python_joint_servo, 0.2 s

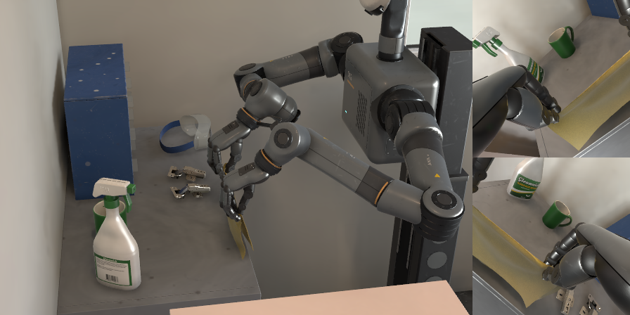R joints 68 26 -65 116 35 -98 82, 502 106 134, 6 0 -100, 99 16 6, 0, tips 17 40 124, 24 53 125, 6 50 125, -13 48 121. L joints 2 74 1 138 53 -75 43, 500 290 135, 5 0 -100, -100 8 -5, 0, tips 15 -41 124, 24 -51 125, 6 -51 125, -13 -47 121. Torso joints 655. Camera 739 1724 1054, -14 -87 -47, -99 16 0
right.servo_j([1.193, 0.451, -1.130, 2.021, 0.605, -1.718, 1.428])
right.gripper.move(0.000)
right.move_thumb(0.017, 0.040, 0.124)
right.move_index(0.024, 0.053, 0.125)
right.move_middle(0.006, 0.050, 0.125)
right.move_ring(-0.013, 0.048, 0.121)
left.servo_j([0.041, 1.283, 0.011, 2.413, 0.933, -1.303, 0.758])
left.gripper.move(0.000)
left.move_thumb(0.015, -0.041, 0.124)
left.move_index(0.024, -0.051, 0.125)
left.move_middle(0.006, -0.051, 0.125)
left.move_ring(-0.013, -0.047, 0.121)
torso.move(0.655)

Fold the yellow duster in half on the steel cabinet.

right.servo_j([1.188, 0.445, -1.116, 1.998, 0.637, -1.712, 1.412])
right.move_thumb(0.022, 0.077, 0.103)
right.move_index(0.022, 0.030, 0.113)
right.move_middle(0.006, 0.037, 0.118)
right.move_ring(-0.012, 0.048, 0.121)
left.servo_j([0.079, 1.291, -0.023, 2.388, 0.961, -1.319, 0.754])
left.move_thumb(0.022, -0.079, 0.103)
left.move_index(0.022, -0.028, 0.114)
left.move_middle(0.006, -0.039, 0.118)
left.move_ring(-0.012, -0.047, 0.120)
